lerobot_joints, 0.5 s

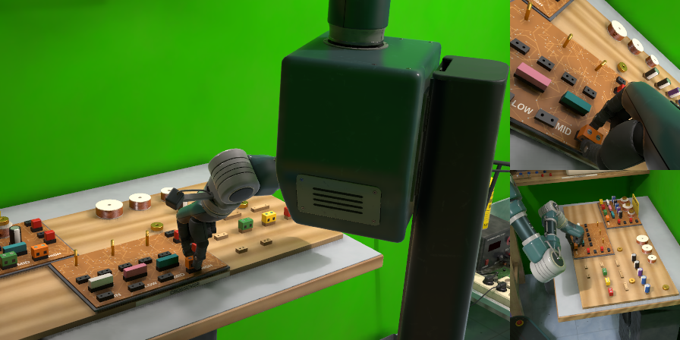R joints 0 49 -37 135 0 -97 85, 360 -209 46, -1 0 -100, 81 -58 -1, 4, tips 16 33 123, 16 58 125, 7 45 63, -10 43 56, -22 41 51. Torso joints 785. Base. Camera -150 931 705, 31 -88 -36, -94 -35 4
{"j1.pos": -0.3, "j2.pos": 48.8, "j3.pos": -37.0, "j4.pos": 135.0, "j5.pos": 0.2, "j6.pos": -97.3, "j7.pos": 85.3, "grip.pos": 4, "thumb_x.pos": 16.4, "thumb_y.pos": 32.8, "thumb_z.pos": 123.5, "index_x.pos": 15.7, "index_y.pos": 58.3, "index_z.pos": 125.5, "middle_x.pos": 6.8, "middle_y.pos": 45.2, "middle_z.pos": 62.6, "ring_x.pos": -10.2, "ring_y.pos": 43.1, "ring_z.pos": 56.1, "little_x.pos": -21.7, "little_y.pos": 41.5, "little_z.pos": 50.9, "t1.pos": 785.1, "forward.pos": 0.0, "left.pos": 0.0, "turn_left.pos": 0.0}

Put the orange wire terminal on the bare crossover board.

{"j1.pos": -0.8, "j2.pos": 48.6, "j3.pos": -37.2, "j4.pos": 133.9, "j5.pos": -0.3, "j6.pos": -96.0, "j7.pos": 85.5, "grip.pos": 0, "thumb_x.pos": 17.7, "thumb_y.pos": 47.3, "thumb_z.pos": 118.7, "index_x.pos": 18.1, "index_y.pos": 43.5, "index_z.pos": 119.1, "middle_x.pos": 6.8, "middle_y.pos": 45.3, "middle_z.pos": 62.6, "ring_x.pos": -10.6, "ring_y.pos": 42.7, "ring_z.pos": 55.8, "little_x.pos": -21.3, "little_y.pos": 41.4, "little_z.pos": 50.9, "t1.pos": 784.9, "forward.pos": 0.0, "left.pos": 0.0, "turn_left.pos": 0.0}
